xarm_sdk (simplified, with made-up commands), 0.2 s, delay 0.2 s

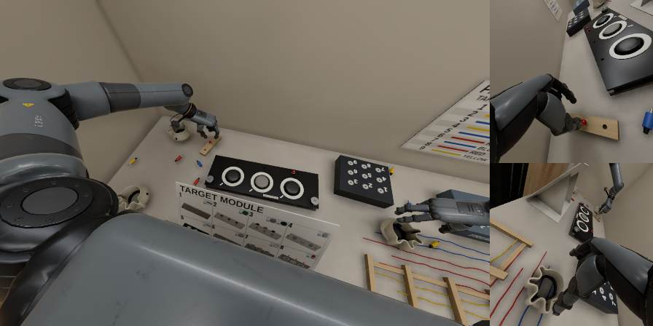R 391 -469 133, 0 0 -100, 8 100 0, 96, tips 17 -13 122, 29 102 125, 6 107 125, -13 40 67. L 571 330 83, 1 0 -100, -39 92 -1, 18, tips 17 -23 123, 26 -70 125, 6 -44 74, -13 -40 67. Base. Head 17 57. Camera 117 21 661, 52 16 -84, 29 -96 0
right.set_servo_cartesian([391.4, -468.8, 133.4, 179.8, 0.0, 175.2])
right.set_gripper_position(850)
right.move_thumb(16.7, -12.9, 121.8)
right.move_index(28.6, 101.8, 124.9)
right.move_middle(5.6, 106.9, 124.6)
right.move_ring(-13.1, 40.2, 66.6)
left.set_servo_cartesian([570.8, 329.9, 82.6, -179.7, 0.3, -157.0])
left.set_gripper_position(159)
left.move_thumb(17.1, -22.7, 123.3)
left.move_index(25.6, -70.3, 125.2)
left.move_middle(5.6, -44.0, 74.4)
left.move_ring(-13.1, -40.0, 66.9)
base.move(0.0, 0.0, 0.0)
head.move(17.2, 57.3)

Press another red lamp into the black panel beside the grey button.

right.set_servo_cartesian([391.5, -469.1, 133.1, 179.8, 0.0, 175.2])
right.move_thumb(16.6, -12.7, 122.0)
right.move_index(29.5, 105.8, 123.0)
right.move_middle(5.6, 107.0, 124.6)
right.move_ring(-13.2, 40.2, 66.2)
left.set_servo_cartesian([572.9, 342.4, 56.6, -179.9, 0.4, -157.0])
left.set_gripper_position(157)
left.move_thumb(17.2, -22.7, 123.3)
left.move_index(25.6, -70.4, 125.2)
left.move_middle(5.6, -44.1, 74.3)
left.move_ring(-13.2, -39.9, 66.9)
